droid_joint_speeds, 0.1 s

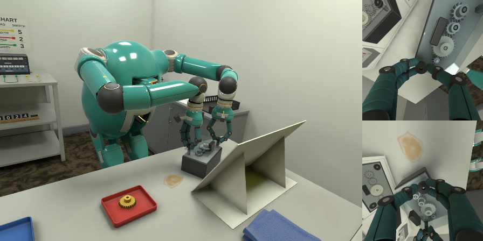R joints 90 41 -60 97 -101 99 90, 487 -65 123, 0 -2 -100, -95 30 0, 15, tips 0 -17 145, 12 14 145, -12 16 146. L joints 96 44 -68 88 -95 91 -90, 529 85 121, -1 -1 -100, -89 -45 1, 15, tips 0 16 145, 12 -15 146, -12 -17 147. Torso joints 431. Base. Camera 937 -712 519, -58 74 -35, 76 64 9

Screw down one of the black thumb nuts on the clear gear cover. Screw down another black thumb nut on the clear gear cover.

[-0.10, -0.04, 0.14, 0.01, -0.09, 0.10, 2.17, 1.00, 0.000, 0.000, 0.000, 0.000, 0.000, 0.000, 0.000, 0.000, 0.000, 0.02, 0.02, -0.03, -0.02, 0.06, -0.04, -2.20, 1.00, 0.000, 0.000, 0.000, 0.000, 0.000, 0.000, 0.000, 0.000, 0.000, 0.000, 0.000, 0.000, 0.00]
